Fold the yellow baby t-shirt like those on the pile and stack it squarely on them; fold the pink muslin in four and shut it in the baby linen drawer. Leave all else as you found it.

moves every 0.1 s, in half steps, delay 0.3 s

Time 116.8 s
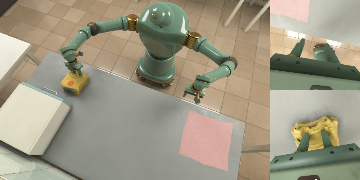C567 R388751392494599486592500461040e421714464 L586738336497600494407500538060e645706379

R501500502500500500505
hold
R500502500500500500506
hold
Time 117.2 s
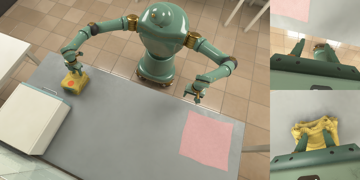C567 R388751392494599486592500461046e421714464 L586738336497600494407500538060e645706379

hold
hold
R499500503500500500505
hold
R498500501500500500505
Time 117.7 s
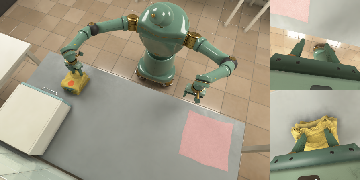C567 R388751392494599486592500461056e421714464 L586738336497600494407500538060e645706379

hold
R500502500500500500506
hold
R499500503
